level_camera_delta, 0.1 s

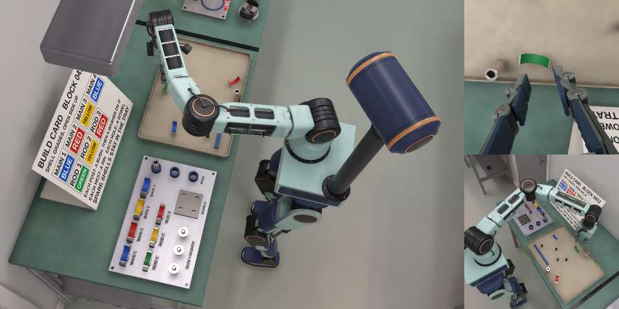R -88 1527 1012, 1 100 -1, 12 -1 -99, 34. Base. Camera 1641, 9 90 42, 100 -10 0

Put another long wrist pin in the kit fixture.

R502503548501500501500 B500500500
